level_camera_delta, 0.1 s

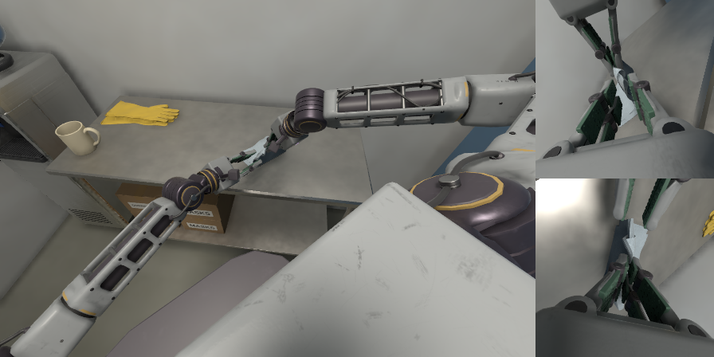R 17 480 534, -34 83 45, -51 -56 65, 3. L -53 495 478, 64 26 72, 50 57 -65, 22. Camera 1372, 0 77 64, 100 0 0

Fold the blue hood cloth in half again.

R500500500500500500497 L496499495
